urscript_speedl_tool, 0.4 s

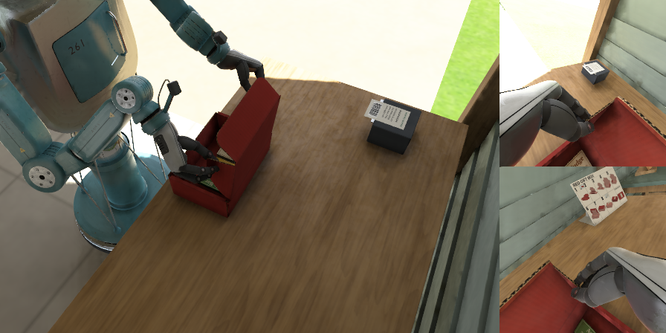R -85 708 512, 79 60 13, -7 29 -95, 3, tips 17 39 124, 22 56 126, 4 57 126. L 23 711 719, 35 60 -72, -74 -29 -61, 2, tips 16 -38 124, 20 -54 127, 4 -55 126. Base. Camera 1689, 0 81 58, 100 0 0

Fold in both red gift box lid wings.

speedl(in_tool([0.000, -0.001, 0.000, 0.00, 0.00, 0.00]), a=5) # right
rq_move(255) # right
set_thumb([-0.001, -0.011, 0.005]) # right
set_index([0.001, 0.006, 0.003]) # right
set_middle([0.000, 0.003, 0.000]) # right
speedl(in_tool([0.000, 0.000, 0.000, 0.00, 0.00, 0.00]), a=5) # left
rq_move(255) # left
set_thumb([-0.001, 0.011, 0.005]) # left
set_index([0.001, -0.008, 0.005]) # left
set_middle([-0.001, -0.003, 0.002]) # left
set_base([0.000, 0.000, 0.000])
